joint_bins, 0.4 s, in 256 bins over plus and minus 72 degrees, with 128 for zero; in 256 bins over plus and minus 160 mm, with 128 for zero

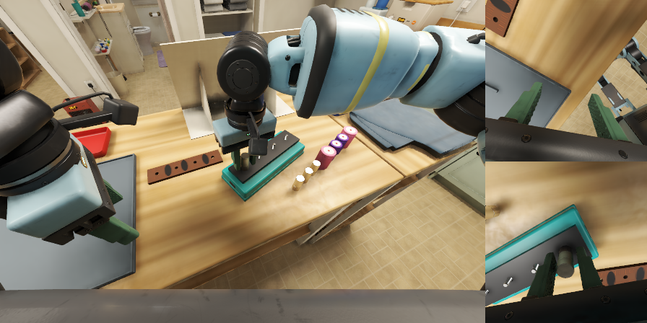R joints 136 14 -94 99 103 -88 59, 460 -5 84, 0 0 -100, -43 90 0, 29. L joints 151 51 -88 141 -60 91 42, 306 184 146, 0 0 -100, -75 -66 0, 66. Torso joints 328. Base. Head 0 51. Camera 216 0 383, 63 0 -77, 0 -100 0

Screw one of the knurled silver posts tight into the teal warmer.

124 129 133 129 124 124 48 68 128 128 128 128 128 128 128 154 128 128 128 128 128 128
